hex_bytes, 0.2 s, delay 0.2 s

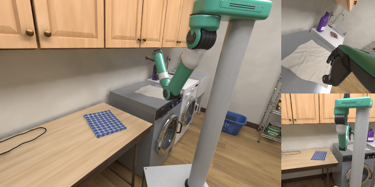R 187 345 1388, 0 100 1, 47 -1 88, 51, tips 21 22 153, 30 94 154, 6 94 155. Camera 1393, 3 35 94, 100 -8 0

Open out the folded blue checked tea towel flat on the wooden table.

8BD6B283980880464D8C8800800800800800800800800800
